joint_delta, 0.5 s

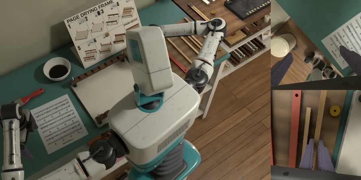R joints 97 69 -109 112 -92 78 -129, 409 -338 54, 0 0 -100, 13 99 0, 11. L joints 89 83 -69 115 99 -108 84, 353 405 213, 0 0 -100, 77 -64 0, 128. Torso joints 343. Base. Camera -356 416 1438, 42 -35 -84, -66 -75 -2

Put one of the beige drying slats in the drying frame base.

R576424560510588598578496 L498501499501499503499500 T501 B500500500
